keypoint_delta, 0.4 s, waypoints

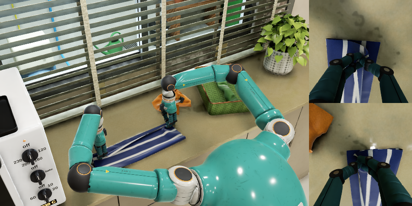R 55 1022 1131, 1 100 -1, 54 -1 -84, 0, tips 0 -3 145, 12 1 145, -12 8 147. L -249 1021 929, 0 100 0, -55 0 84, 0, tips 0 6 144, 12 -5 146, -12 1 145. Base. Camera 1055, -1 62 78, 100 1 0

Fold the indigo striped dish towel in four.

R498514503500500502500501502t500510495i500496498m500489495 L497514502499500502499501502t500492496i500508496m500504498
